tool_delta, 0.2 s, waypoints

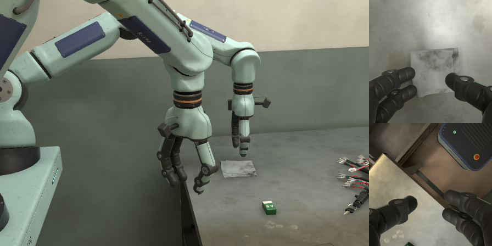R -4 433 869, -2 100 2, -73 -3 69, 39, tips 0 -32 177, 15 30 178, -15 30 178. L 169 522 1285, 0 100 2, 1 2 -100, 44, tips 0 34 177, 15 -32 178, -15 -32 178. Camera 606, -1 32 95, 100 3 0

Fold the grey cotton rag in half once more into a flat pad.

R500500500500500500499t500501500i500499500m500500500 L501493511500500500501t500500500i500500500m500500500
